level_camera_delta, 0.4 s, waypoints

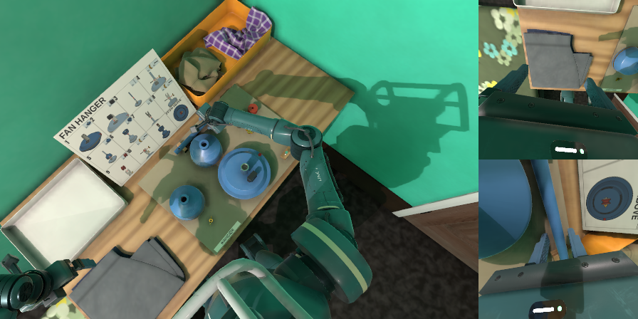R -130 1026 478, -33 91 26, -70 -42 58, 37. L -429 784 -76, 0 100 0, 77 0 64, 110. Base. Camera 1059, 0 95 30, 100 0 0

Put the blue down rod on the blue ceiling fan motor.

R498504502501500501464 L500500501500500500500 B500500500
